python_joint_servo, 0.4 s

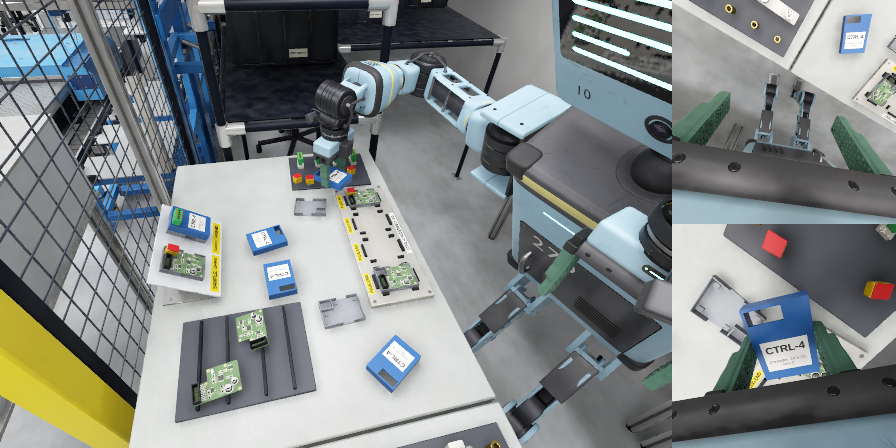R joints 105 103 -72 119 -86 92 -101, 329 -527 74, 0 -1 -100, -89 -46 0, 59. L joints 143 27 -69 110 123 -110 94, 354 92 297, 0 0 -100, 0 -100 0, 110. Torso joints 377. Base. Camera 699 112 624, -37 -61 -70, -87 49 3
right.servo_j([1.836, 1.799, -1.261, 2.072, -1.494, 1.606, -1.761])
right.gripper.move(0.059)
left.servo_j([2.497, 0.465, -1.199, 1.928, 2.151, -1.922, 1.640])
left.gripper.move(0.110)
torso.move(0.377)
base.move(0.000, 0.000, 0.000)

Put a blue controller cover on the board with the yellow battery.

right.servo_j([1.862, 1.925, -1.302, 2.334, -1.469, 1.570, -2.343])
right.gripper.move(0.049)
left.servo_j([2.492, 0.467, -1.202, 1.932, 2.147, -1.918, 1.640])
torso.move(0.379)
